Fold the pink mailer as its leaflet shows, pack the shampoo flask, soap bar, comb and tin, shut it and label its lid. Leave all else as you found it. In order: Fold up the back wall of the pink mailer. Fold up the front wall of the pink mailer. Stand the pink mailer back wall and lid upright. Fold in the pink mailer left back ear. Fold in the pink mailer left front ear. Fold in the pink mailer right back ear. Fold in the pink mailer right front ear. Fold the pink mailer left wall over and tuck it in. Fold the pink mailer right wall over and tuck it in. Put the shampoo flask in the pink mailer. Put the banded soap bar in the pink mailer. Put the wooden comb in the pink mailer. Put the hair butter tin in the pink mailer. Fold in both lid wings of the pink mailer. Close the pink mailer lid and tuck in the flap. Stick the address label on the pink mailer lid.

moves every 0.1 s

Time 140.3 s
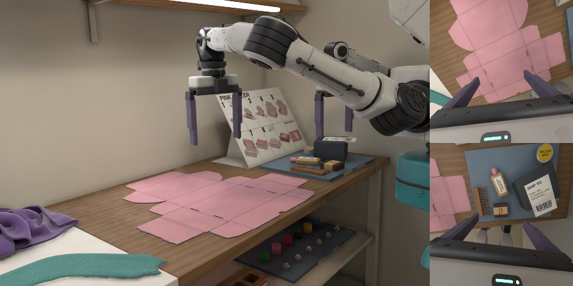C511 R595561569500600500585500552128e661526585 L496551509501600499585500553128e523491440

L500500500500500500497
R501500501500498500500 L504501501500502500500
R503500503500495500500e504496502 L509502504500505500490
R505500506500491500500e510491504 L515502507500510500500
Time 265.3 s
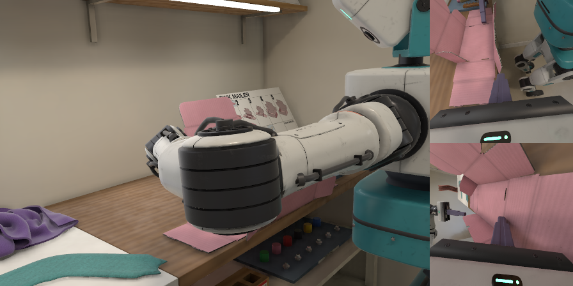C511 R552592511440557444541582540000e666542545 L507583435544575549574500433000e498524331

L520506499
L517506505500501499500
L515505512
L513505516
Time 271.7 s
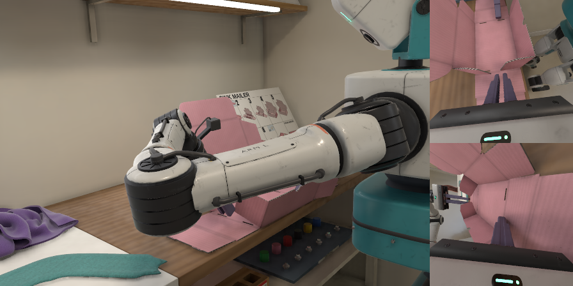C511 R552592511440557444541582540000e666542545 L500585464538584539572500431014e478539363

L488508499498500502540
L490508499498500502529
L492508500
L495509501499500501504
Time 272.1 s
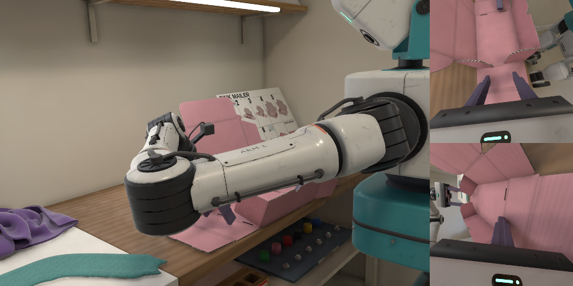C511 R552592511440557444541582540000e666542545 L495589463536585538572500431065e478539364

L498509501
L499508501
L499507501
L499505501
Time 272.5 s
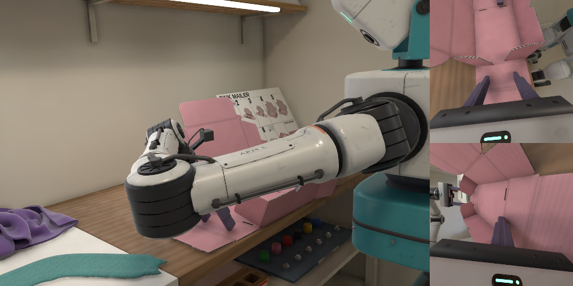C511 R552592511440557444541582540000e666542545 L495592463536586537572500431069e478540364

hold
L499502501500499500504
hold
L500502501500500500500
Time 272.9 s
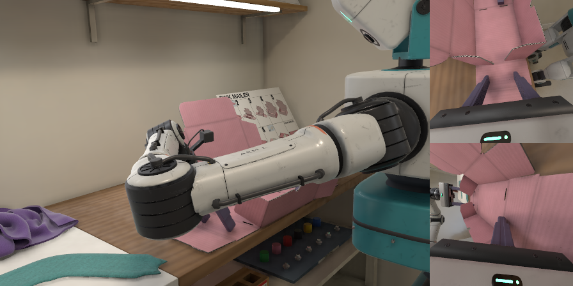C511 R552592511440557444541582540000e666542545 L495592463536586538573500431070e478540364

hold
L500502500
Le500496499
hold
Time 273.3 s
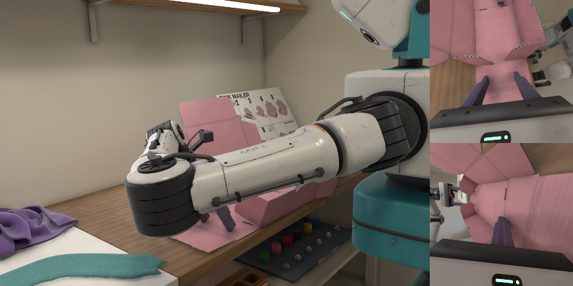C511 R552592511440557444541582540000e666542545 L495592464536586538572500431073e478540364

L500502500500500500503
L500503500500500500503
L500505500499500500503
L500508500499500500503
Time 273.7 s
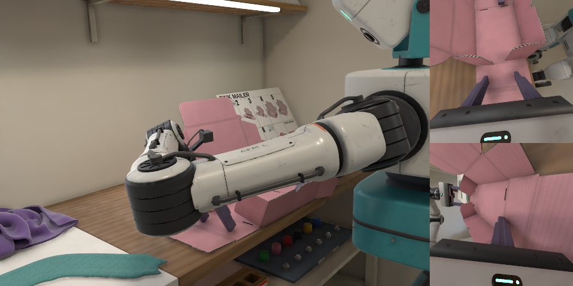C511 R552592511440557444541582540000e666542545 L494592464536585538573500431075e478539364

L501510500499500500495
L501510500
R501512500 L501511500
L501511500499500500505
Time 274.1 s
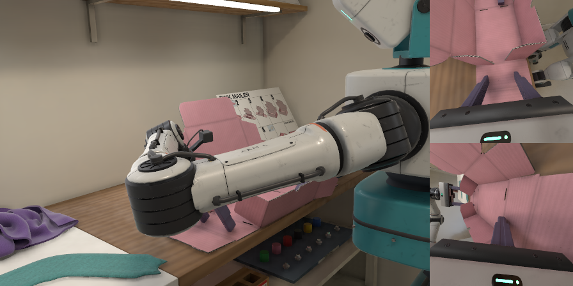C511 R552592511439557445541582540000e666542545 L495592464536585538573500431072e478539364

L500512500
L500512500
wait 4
R502509501501499497500
R503505502
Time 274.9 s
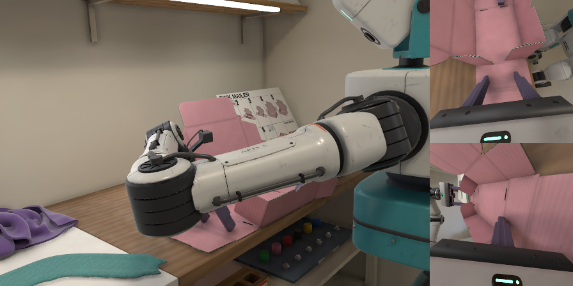C511 R552592511440557444541582540000e666542545 L495592464536585538573500431072e478539364

R504499503
R505494506502498498500
R504490509
R503488513502499500500 L500511500
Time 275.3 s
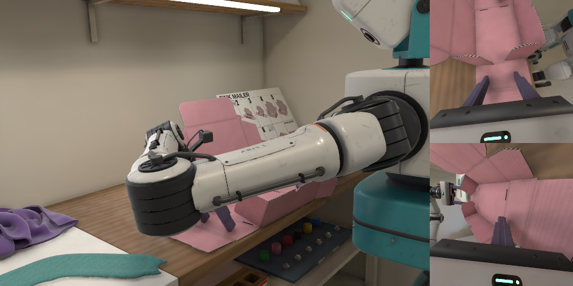C511 R554589514441559444541581542000e667541545 L495592464536585538573500431072e478539364

R504491519503501500500
R505494525503503500500
R505496529504504500500
R505497531504503500500
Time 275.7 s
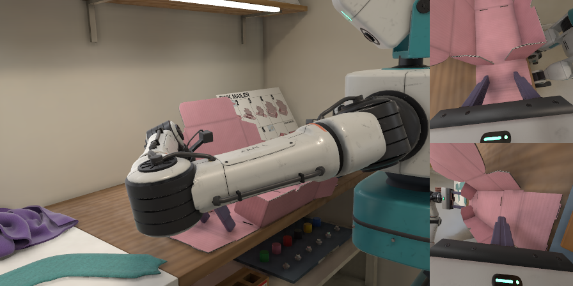C511 R557586525439562451543578545000e670537544 L495592464536585538573500431072e478539364

R503497531504503500500
R501497531504504500500
R497498530504503499500
R492499529
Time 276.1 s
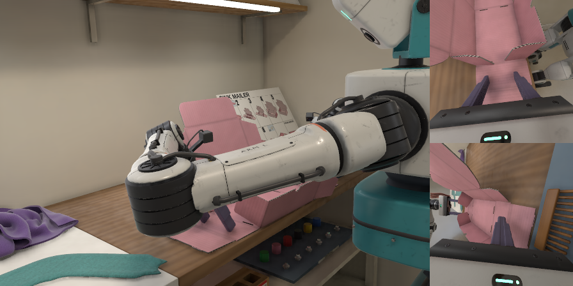C511 R557584539437565457545576548000e671537544 L495592464536585538573500431072e478539364

R487501527501501499500
R484501526501501499500
R481501525501500499500
R480502524501500499500e473505509
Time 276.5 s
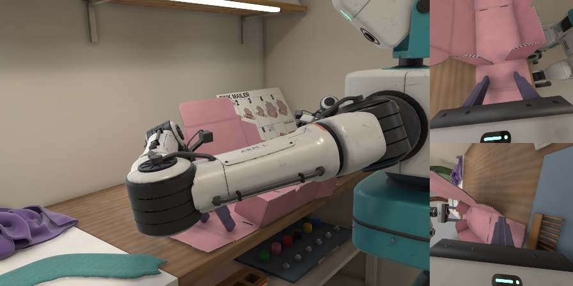C511 R551584549438565457546575548000e661541547 L495592464536585538573500431072e478539364

R479502522501500499500
R479503517501500498500
R479505510500499498500
R480505504499498499500
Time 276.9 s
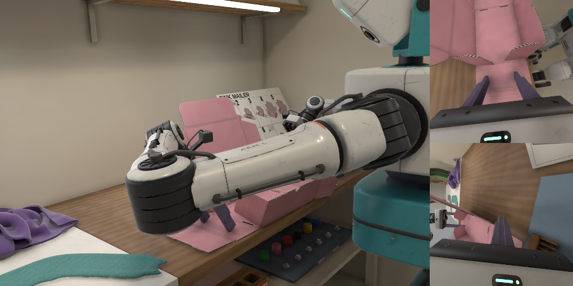C511 R541585556440567456547574549000e649543551 L495592464536585538573500431072e478539364

R481506498499498499500
R482506493499498498500
R484505488
R486504486499499499500
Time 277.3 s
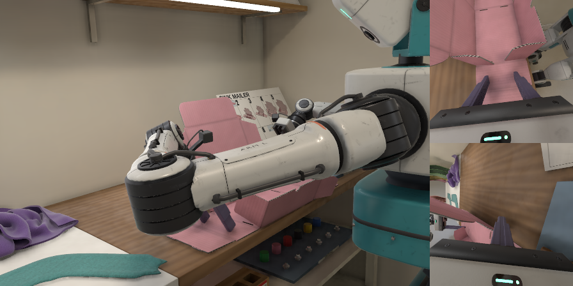C511 R534587552443567453547574549000e640545551 L495592464536585538573500431072e478539364

R489503488
R492503492
R495502496
hold
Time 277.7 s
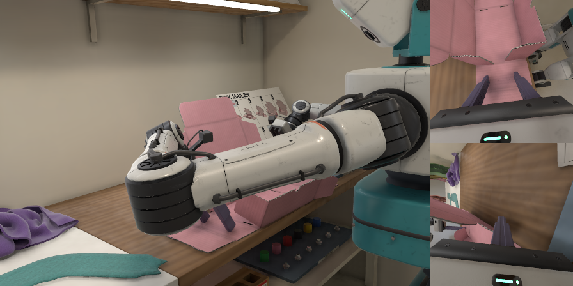C511 R532588549443567453547574549000e638546551 L495592464536585538573500431072e478539364

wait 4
R499502501
hold
hold
R498501501
